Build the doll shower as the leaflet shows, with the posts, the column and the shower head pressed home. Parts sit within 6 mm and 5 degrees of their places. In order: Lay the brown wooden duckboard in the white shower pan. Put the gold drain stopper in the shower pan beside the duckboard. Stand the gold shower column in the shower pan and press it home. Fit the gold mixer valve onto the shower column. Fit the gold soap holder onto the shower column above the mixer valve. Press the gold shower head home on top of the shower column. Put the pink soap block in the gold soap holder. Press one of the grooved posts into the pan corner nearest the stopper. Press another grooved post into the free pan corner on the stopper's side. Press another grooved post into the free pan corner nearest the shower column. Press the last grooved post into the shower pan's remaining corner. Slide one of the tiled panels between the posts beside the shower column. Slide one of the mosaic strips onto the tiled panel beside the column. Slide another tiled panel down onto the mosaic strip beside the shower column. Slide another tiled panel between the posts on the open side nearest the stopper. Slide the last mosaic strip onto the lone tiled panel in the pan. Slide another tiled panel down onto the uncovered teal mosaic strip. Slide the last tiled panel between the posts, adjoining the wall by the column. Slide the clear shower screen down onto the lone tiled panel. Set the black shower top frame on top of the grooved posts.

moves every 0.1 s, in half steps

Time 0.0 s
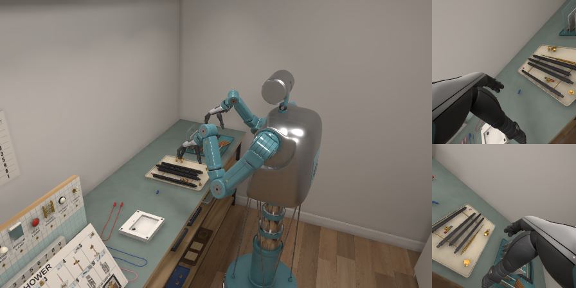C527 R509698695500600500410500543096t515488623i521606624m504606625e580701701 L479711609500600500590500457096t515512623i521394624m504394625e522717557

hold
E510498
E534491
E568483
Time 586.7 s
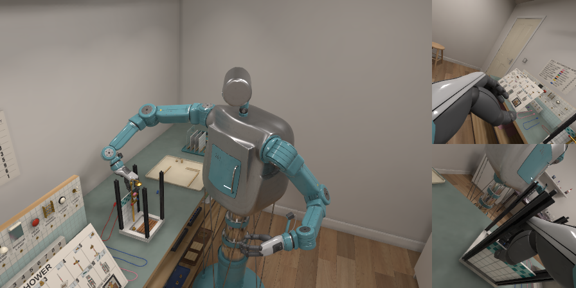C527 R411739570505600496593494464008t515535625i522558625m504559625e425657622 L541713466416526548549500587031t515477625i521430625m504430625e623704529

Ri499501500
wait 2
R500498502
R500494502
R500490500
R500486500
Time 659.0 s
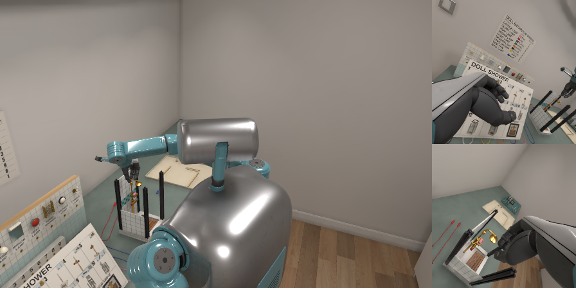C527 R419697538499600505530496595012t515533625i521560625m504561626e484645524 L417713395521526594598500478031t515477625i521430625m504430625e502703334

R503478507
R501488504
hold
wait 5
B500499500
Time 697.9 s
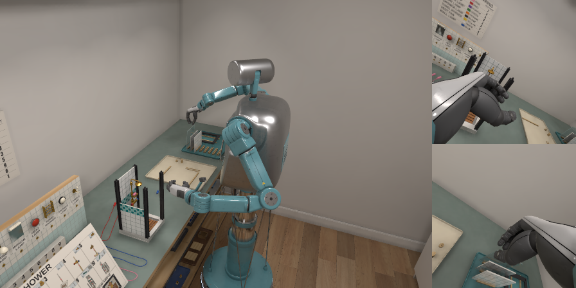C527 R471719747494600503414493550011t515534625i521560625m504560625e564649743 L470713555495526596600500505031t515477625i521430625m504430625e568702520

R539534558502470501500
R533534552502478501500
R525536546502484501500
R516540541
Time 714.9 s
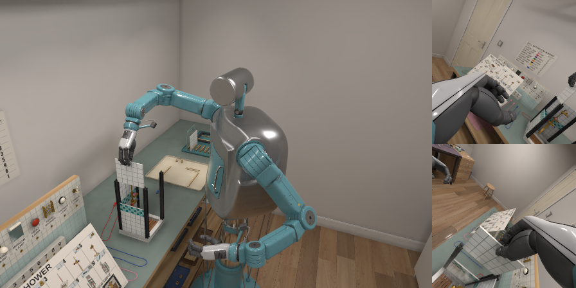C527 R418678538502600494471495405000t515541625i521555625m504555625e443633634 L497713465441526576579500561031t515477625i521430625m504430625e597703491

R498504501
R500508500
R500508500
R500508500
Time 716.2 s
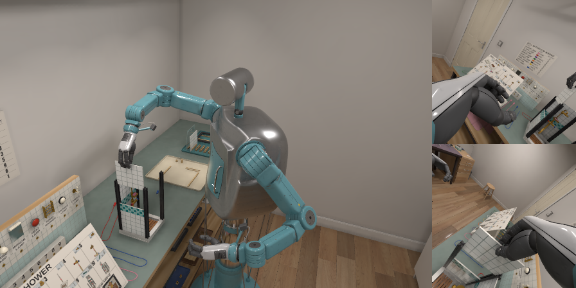C527 R418681538502600494471495405000t516541625i522555625m504555625e442635634 L497713465441526576579500561031t515477625i521430625m504430625e597703491

R502524499
R504526498
R502528499498502501500e498504501
R502528499499502503500
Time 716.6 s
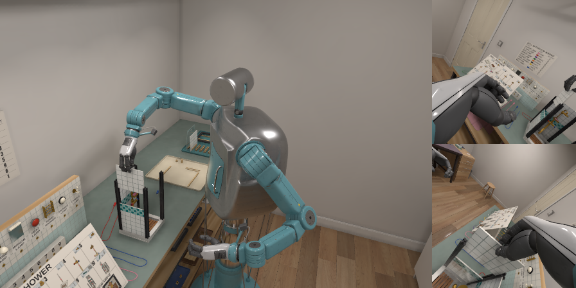C527 R418687538501600494470494405000t516541625i522555625m504555625e442637634 L497713465441526576579500561031t515477625i521430625m504430625e597703491

R502526499
R501528497
R502534499
R500536500500502500500
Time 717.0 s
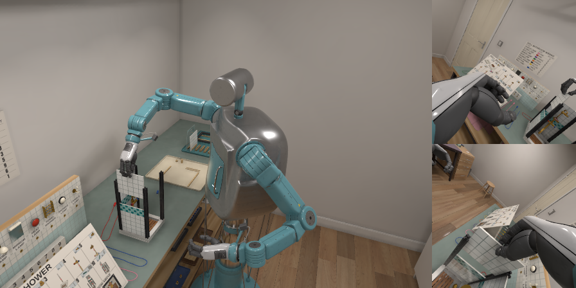C527 R419693538500600494470494405000t516541625i522555625m504555625e442639634 L497713465441526576579500561031t515477625i521430625m504430625e597703491

R500536500
R500536500
R500536500
R499536498
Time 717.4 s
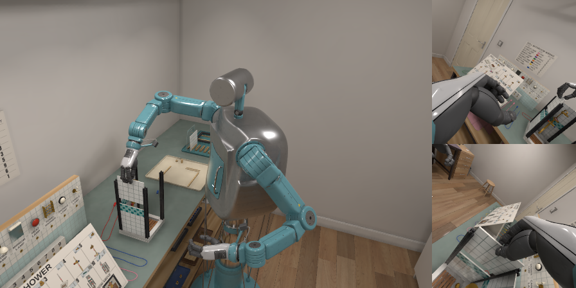C527 R419701538500600494469494405000t516541625i522555625m504555625e441643634 L497713465441526576579500561031t515477625i521430625m504430625e597703491

R500528500m500497499
R500520500
R500510500
hold
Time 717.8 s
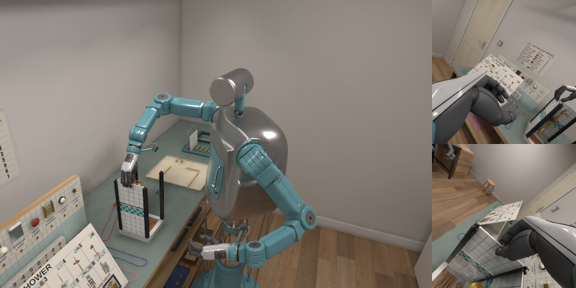C527 R418706538500600494469494405000t516541625i522555625m504555625e441646633 L497713465441526576579500561031t515477625i521430625m504430625e597703491

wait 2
R500500500
R500502500
R500506500
R500508500
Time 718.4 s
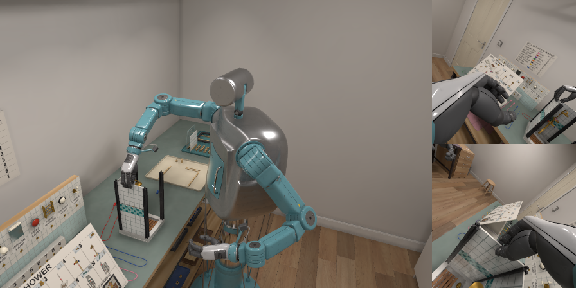C527 R418707538500600494469494405000t516541625i522555625m504555625e441646633 L497713465441526576579500561031t515477625i521430625m504430625e597703491

R501508502
R501506502
R500506500
R500506500
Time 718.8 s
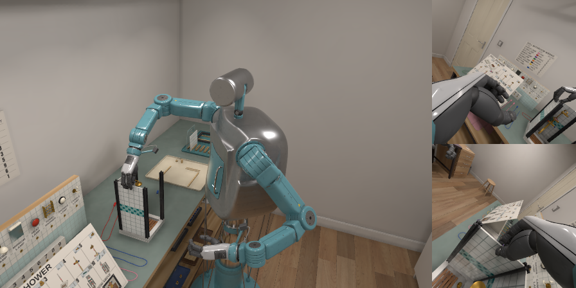C527 R418708538500600494469494405000t516541625i522555625m504555625e441647633 L497713465441526576579500561031t515477625i521430625m504430625e597703491

R500504500
R500500500
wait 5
Rt501508498i499494498m500498499
Rt500502500i500499500m500499500
Rt500499500i500501500m500501500
Rt500499500i500501500m500502500
Rt500498500i500502500m500502500
Rt500498500i500503500m500503500
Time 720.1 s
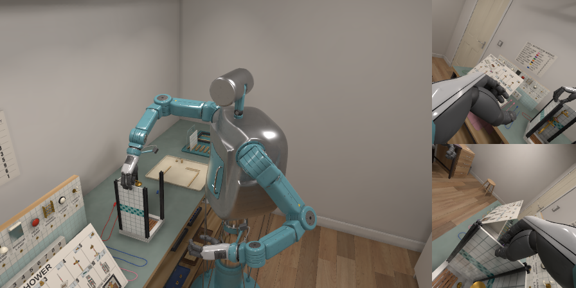C527 R418708538500600494469494405004t515538625i521557626m504557626e441647633 L497713465441526576579500561031t515477625i521430625m504430625e597703491

Rt500494499i500505500m500504500
Rt500495499i500503500m500502500
Rt500497499i500501500
hold
hold
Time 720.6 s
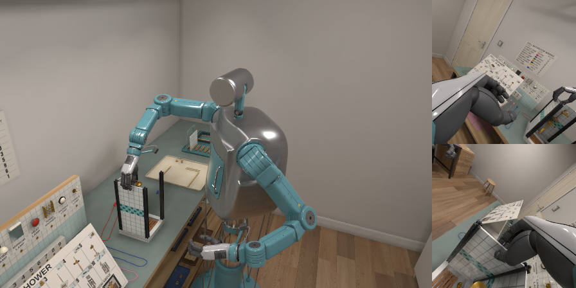C527 R418708538500600494469494405011t515534624i522560626m504560626e441647633 L497713465441526576579500561031t515477625i521430625m504430625e597703491

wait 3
R500498500
R500494500
R500488500
R500484500t500499500
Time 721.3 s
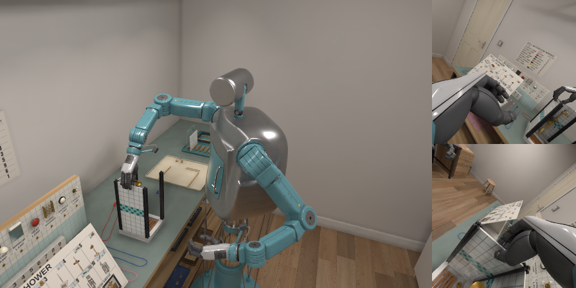C527 R418707538500600494469494405010t515534624i522560626m504560626e441646633 L497713465441526576579500561031t515477625i521430625m504430625e597703491

R501480502
R503476505
R504472512
R504468518
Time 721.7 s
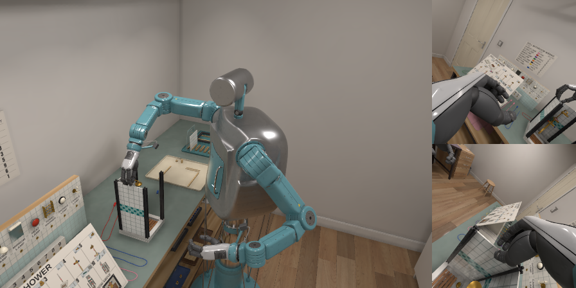C527 R419703539500600494469494405011t515533624i522560626m504560626e442644635 L497713465441526576579500561031t515477625i521430625m504430625e597703491

R506466521
R510466520
R508474516
R503484510
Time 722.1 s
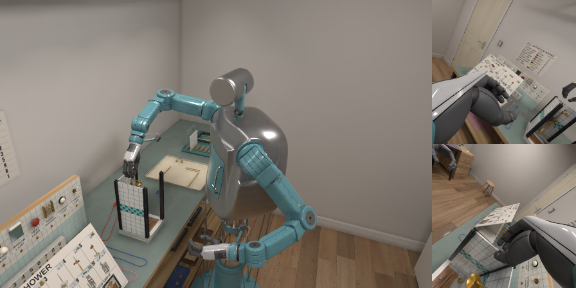C527 R420696543500600494469494405011t515533624i522560626m504560626e443641639 L497713465441526576579500561031t515477625i521430625m504430625e597703491

R500492504
hold
hold
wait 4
R508502507i500501500m500501500
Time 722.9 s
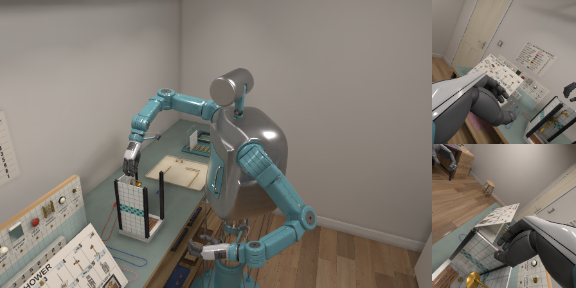C527 R421694544500600494469494405011t515533624i522560626m504560626e443641640 L497713465441526576579500561031t515477625i521430625m504430625e597703491

R516504519t500499500
R526504530503502501500e512492530
R531506536504502500500i500501500m500501500
R537506538
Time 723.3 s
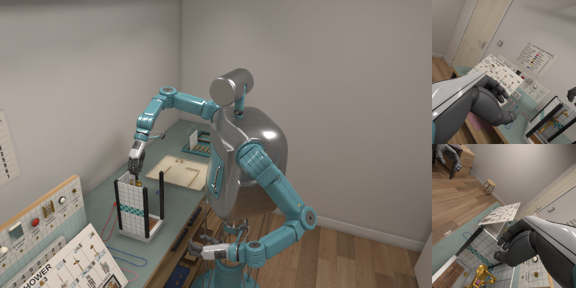C527 R425695548499600495468495405013t515533624i522561626m504561626e446640645 L497713465441526576579500561031t515477625i521430625m504430625e597703491

R537506539504502498500t500499500m500501500
R538506541
R537508539504502500500i500501500m500501500
R537508539
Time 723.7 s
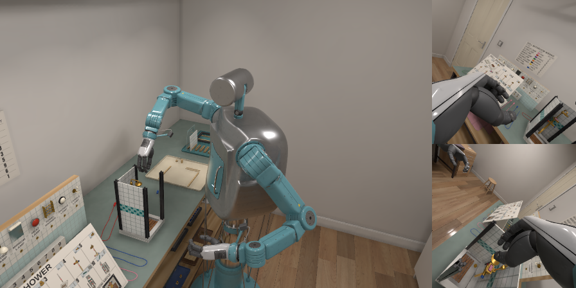C527 R434697558500600497467497406015t515532624i522561626m504562626e450641654 L497713465441526576579500561031t515477625i521430625m504430625e597703491

R537506538504500498500
R534506537504500498500
R531508536e523498529
R522510531502502499500
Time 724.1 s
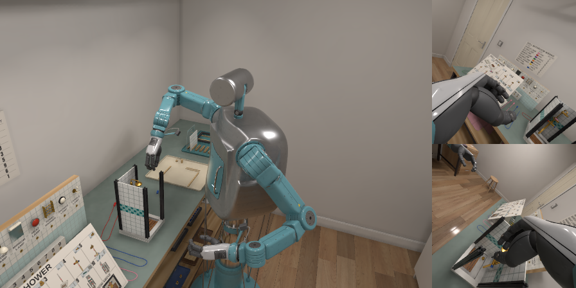C527 R441698566500600499467499406015t515532624i522562626m504562626e455641661 L497713465441526576579500561031t515477625i521430625m504430625e597703491

R514512524502502499500
R508516521
R506518517
R506518513
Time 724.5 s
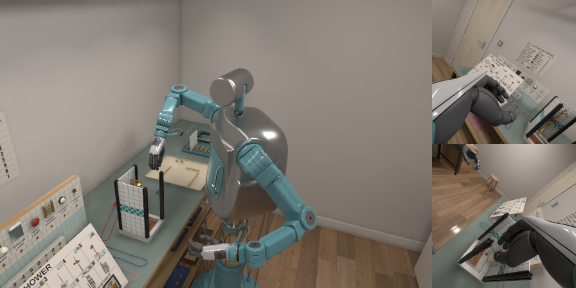C527 R443701571500600500466500406015t515532624i522562626m504562626e459643665 L497713465441526576579500561031t515477625i521430625m504430625e597703491

R503516505
R499516503
R500516500
R500512500
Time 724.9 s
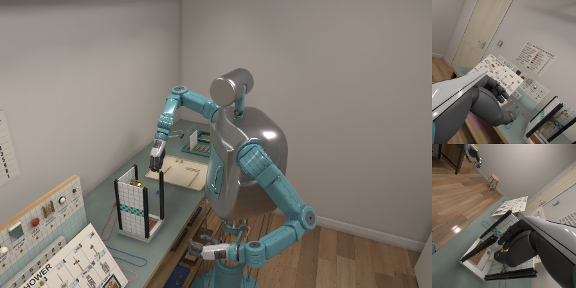C527 R444704572500600500466500406015t515532624i522562626m504562626e459644666 L497713465441526576579500561031t515477625i521430625m504430625e597703491

R504508498
R504504498
R504502496
hold
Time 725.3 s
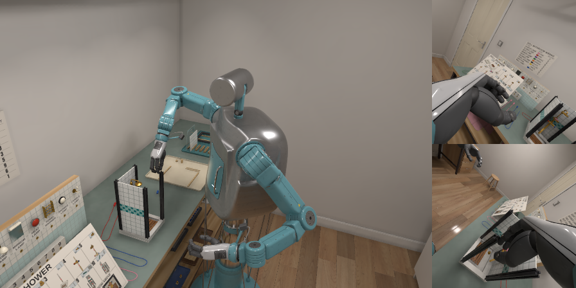C527 R444706571500600500466500406015t515532624i522562626m504562626e459645665 L497713465441526576579500561031t515477625i521430625m504430625e597703491

R503500496
hold
R501500497
R501500497
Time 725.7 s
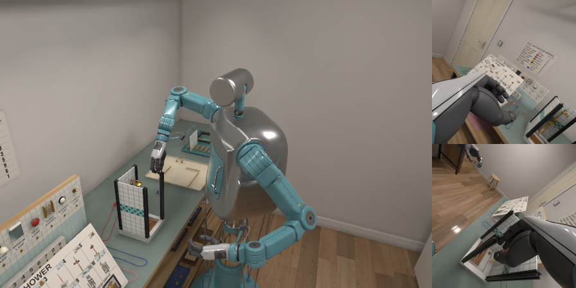C527 R445706571500600500466500406015t515532624i522562626m504562626e458645665 L497713465441526576579500561031t515477625i521430625m504430625e597703491

hold
hold
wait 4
R498500501
R496498502
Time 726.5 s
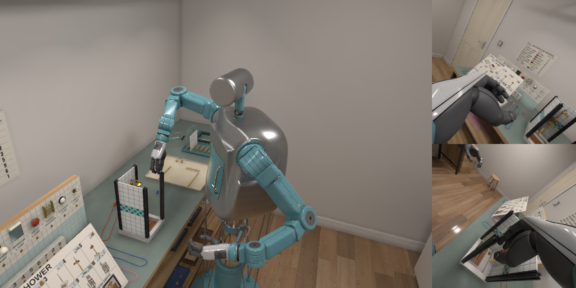C527 R445706570500600500466500406015t515532624i522562626m504562626e458645665 L497713465441526576579500561031t515477625i521430625m504430625e597703491

R496492502
R496488502
R498482501
R498476501
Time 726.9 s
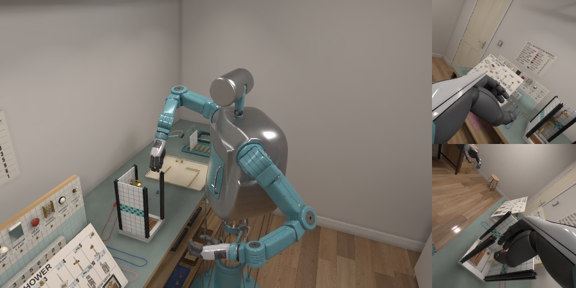C527 R444703571500600500466500406015t515532624i522562626m504562626e458644665 L497713465441526576579500561031t515477625i521430625m504430625e597703491

R500472504
R502474508i500499500m500499500
R502476513t500501500
R503478514t500501500
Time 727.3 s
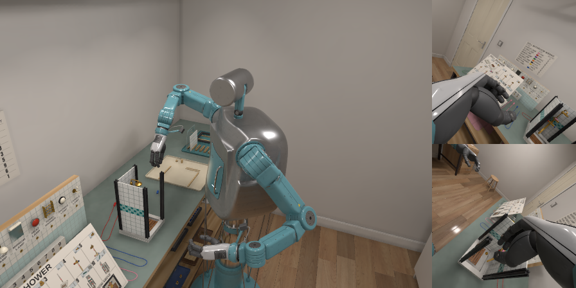C527 R444697573500600500466500406014t515532624i522561626m504562626e460642667 L497713465441526576579500561031t515477625i521430625m504430625e597703491

R504484513t500504499i499496499m500498499
R503490510t500501500i500499500m500499500
R500494504
Ri500501500
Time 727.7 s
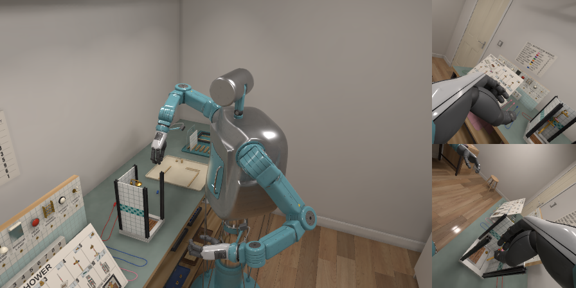C527 R445695574500600500466500406012t515533624i521560626m504561625e462642669 L497713465441526576579500561031t515477625i521430625m504430625e597703491

hold
hold
B499498497
B497492488
B494485475
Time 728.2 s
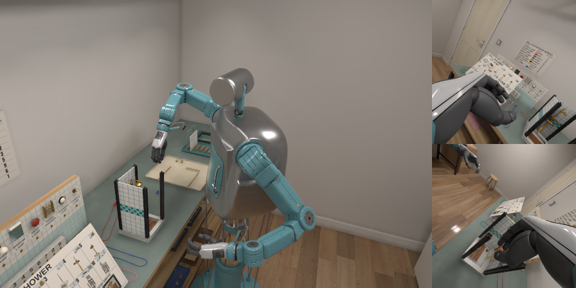C527 R445695579500600501463501407012t515533624i521560625m504561626e464642671 L494713468443526578581500559031t515477625i521430625m504430625e596703492

B491477462
B488470451
B486464442
B484460435
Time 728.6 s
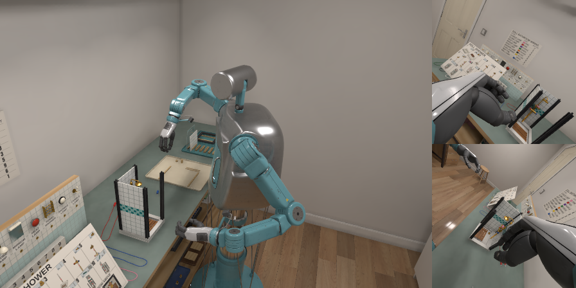C527 R452695609500600500449500414012t515533624i521560625m504561626e483642695 L482713492456526586589500545031t515477625i521430625m504430625e588703498

B482457430
B481456428
B481457428
B482459430
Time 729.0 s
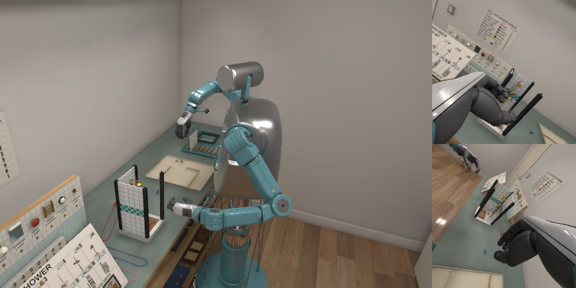C527 R469695649500600500431500428012t515533624i521560625m504561626e519642725 L473713528477526594597500524031t515477625i521430625m504430625e577703510

B483461435
B486465443
B488471453
B491478463
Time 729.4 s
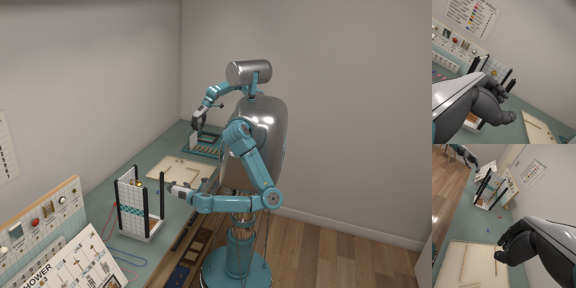C527 R488695675500600500420500440012t515533624i521560625m504561626e552642743 L471713555493526596600500508031t515477625i521430625m504430625e570703521

B494486475
B498493488
hold
hold
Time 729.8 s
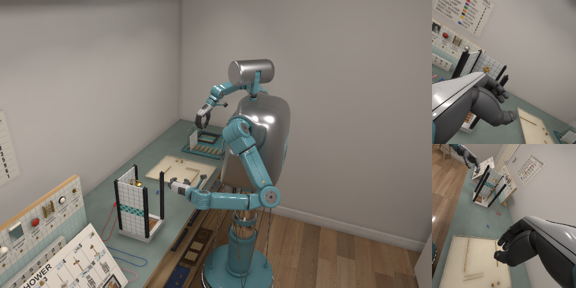C527 R492695680500600500418500443012t515533624i521560625m504561626e561642747 L471713560496526597600500505031t515477625i521430625m504430625e568703524

hold
hold
hold
hold
hold
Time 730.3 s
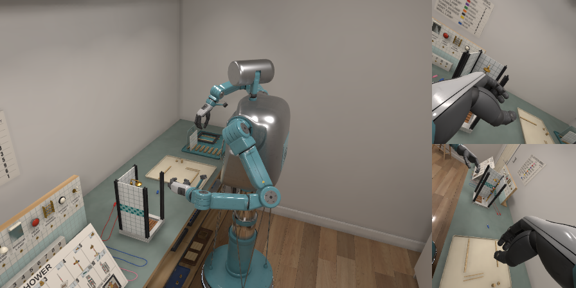C527 R492695680500600500418500443012t515533624i521560625m504561626e561642746 L471713560496526597600500505031t515477625i521430625m504430625e568703524

hold
R500502509500502500500
R497506519500506500500
R494512533499512502500
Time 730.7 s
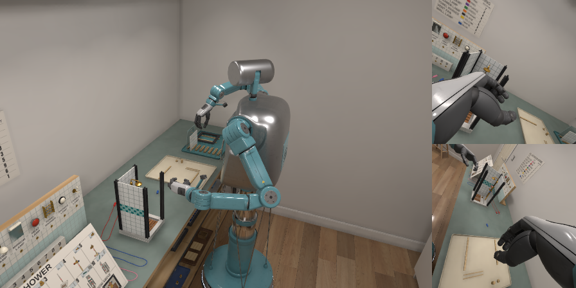C527 R491696682500600500416500446012t515533624i521560625m504561626e562642747 L471713560496526597600500505031t515477625i521430625m504430625e568703524

R491518545499516502500
R490522561501520503500
R488526569501522503500
R488526573501524503500
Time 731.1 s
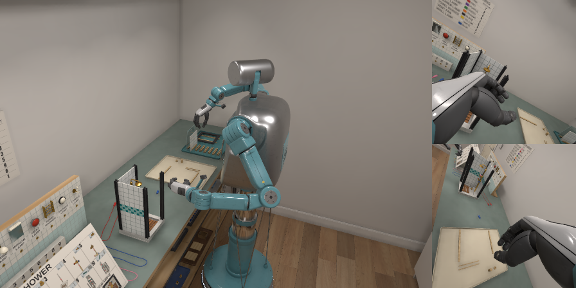C527 R489701695498600500409498459012t515533624i521560625m504561626e569645747 L471713560496526597600500505031t515477625i521430625m504430625e568703524

R487526575499526502500
R485526574500526504500
R485526574500524504500
R485524574501524503500
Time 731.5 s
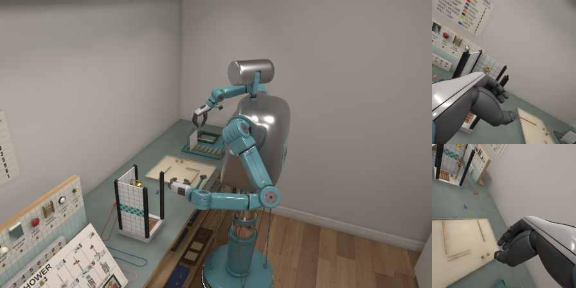C527 R486706711496600500403496476012t515533624i521560625m504561626e575647747 L471713560496526597600500505031t515477625i521430625m504430625e568703524

R485524574501526503500m500499500
R486524572501526503500t500501500
R488526573501524503500
R488526573500524504500
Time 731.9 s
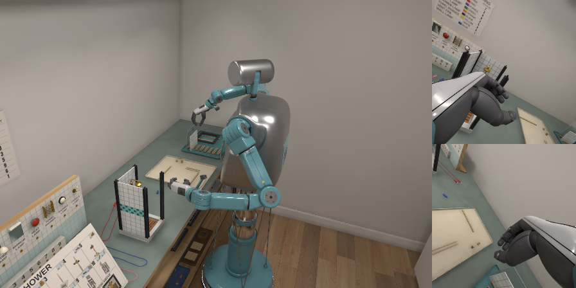C527 R482712727494600501400494494011t515534624i521560625m504560626e577649747 L471713560496526597600500505031t515477625i521430625m504430625e568703524

R488526573500524504500
R486524572501524503500
R486524572501526503500
R485524574501526503500i500499500e486498501
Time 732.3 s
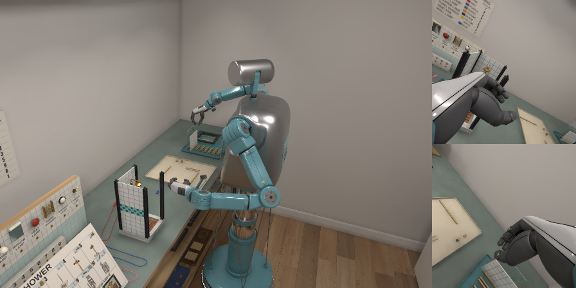C527 R480717742492600501401492513011t515534624i521560625m504560626e577650747 L471713560496526597600500505031t515477625i521430625m504430625e568703524

R485524574501524503500
R487526570501522503500
R491532568499520502500
R493532560501516503500
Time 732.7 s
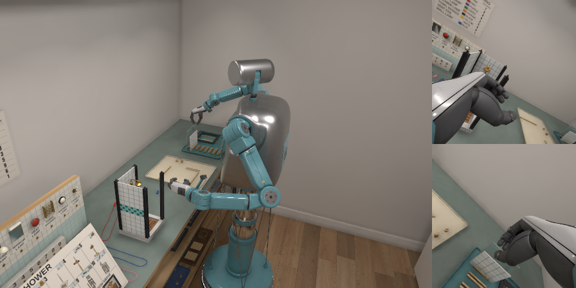C527 R477722756491600502404491527010t515534624i521559625m504560626e572651747 L471713560496526597600500505031t515477625i521430625m504430625e568703524

R497534553501512503500
R502540542
R505544537502504501500
R506546535
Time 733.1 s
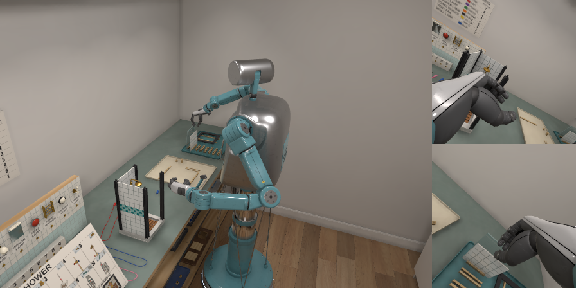C527 R477732766490599503406490533010t515534624i521559625m504560626e569653747 L471713560496526597600500505031t515477625i521430625m504430625e568703524

R505546532500500500500
R505542528
R504540522
R503536515e477508497
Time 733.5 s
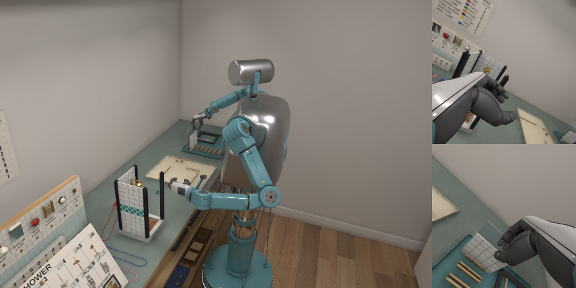C527 R478741772491600503406490532010t515534624i521559625m504560626e565657747 L471713560496526597600500505031t515477625i521430625m504430625e568703524

R500532509
R497524505
R498522504
R496514503
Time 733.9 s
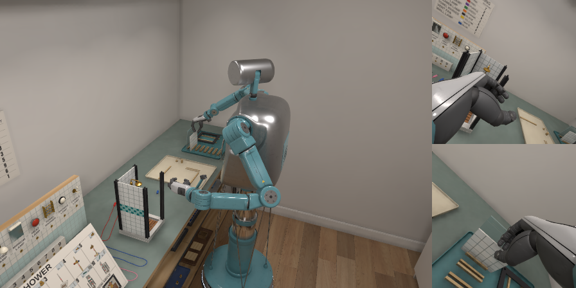C527 R478746773490599503406490532010t515534624i521559625m504560626e561658746 L471713560496526597600500505031t515477625i521430625m504430625e568703524

R499510502
hold
hold
R500500500
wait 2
R497500501
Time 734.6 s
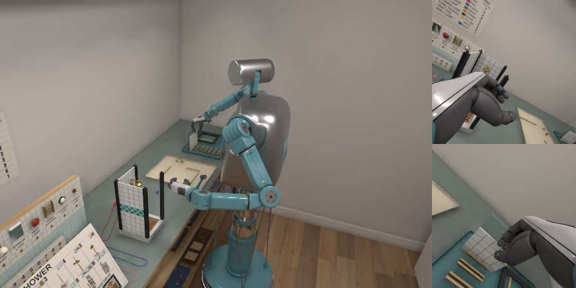C527 R478747773490599503406490532010t515534624i521559625m504560626e560659745 L471713560496526597600500505031t515477625i521430625m504430625e568703524

R495500502
R492500502
R490500501
R490500501
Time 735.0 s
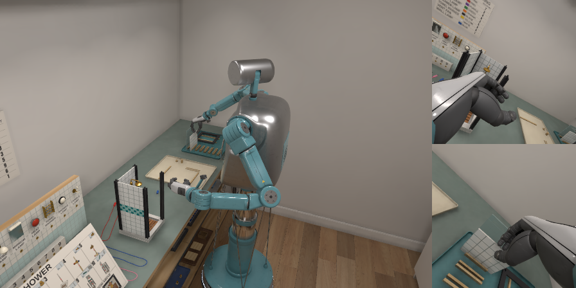C527 R476747773490599503406490532010t515534624i521559625m504560626e558659745 L471713560496526597600500505031t515477625i521430625m504430625e568703524

R492500502
R494500503
R495500502
R495500502
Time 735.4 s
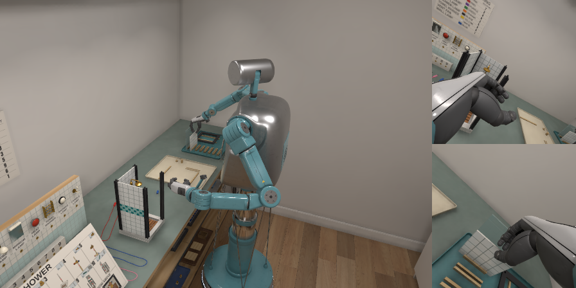C527 R475747774490599503406490532010t515534624i521559625m504560626e557660745 L471713560496526597600500505031t515477625i521430625m504430625e568703524

hold
R496500500
R496500500
R495500502
